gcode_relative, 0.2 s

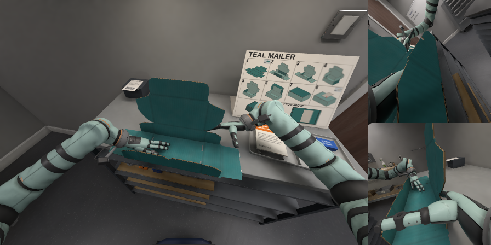R 464 -125 891, -68 47 -57, 63 77 -12, 81, tips 68 -22 80, 19 121 81, 3 129 86. L 471 145 816, 5 -15 -99, -18 97 -16, 25, tips 46 -88 62, 22 -120 82, 4 -130 85. Base. Head 0 31. Camera 210 -1 1267, 70 0 -71, 0 -100 0

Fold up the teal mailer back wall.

T1 G91 G1 X-5.3 Y0.7 Z-0.1 A-1.4 B-1.5 C0.7 S80.6
T2 G91 G1 X0.6 Y-0.1 Z0.9 A0.0 B0.0 C0.0 S9.4
T2 M100 (index) 1.1 1.0 1.2
